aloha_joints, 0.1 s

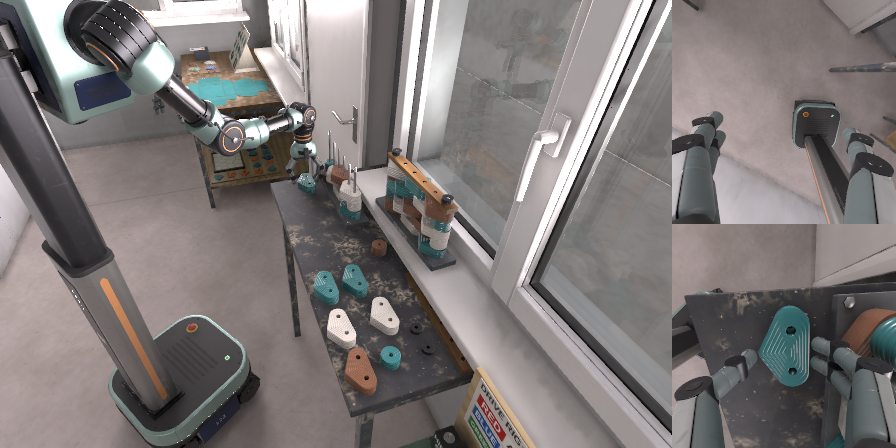R joints 29 -3 56 -2 -85 35, 566 -214 39, 0 0 -100, 83 -56 0, 59, tips 0 -39 145, 12 38 146, -12 38 147. L joints 5 23 112 25 -115 99, 424 327 176, 0 0 -100, 0 -100 0, 126, tips 0 75 145, 12 -74 147, -12 -74 147. Torso joints 945. Base. Camera -295 -1039 782, 61 49 -62, 62 -78 0
[0.088, 0.397, 1.953, 0.439, -2.006, 1.731, 1.00, 0.000, 0.075, 0.145, 0.012, -0.074, 0.147, -0.012, -0.074, 0.147, 0.508, -0.044, 0.983, -0.040, -1.490, 0.617, 0.47, 0.000, -0.039, 0.145, 0.012, 0.038, 0.146, -0.012, 0.038, 0.147, 0.945, 0.000, 0.000, 0.000]

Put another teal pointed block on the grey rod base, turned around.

[0.088, 0.397, 1.953, 0.439, -2.006, 1.731, 1.00, 0.000, 0.075, 0.145, 0.012, -0.074, 0.147, -0.012, -0.074, 0.147, 0.511, -0.042, 0.958, -0.038, -1.468, 0.617, 0.50, 0.000, -0.041, 0.145, 0.012, 0.039, 0.147, -0.012, 0.039, 0.147, 0.945, 0.000, 0.000, 0.000]
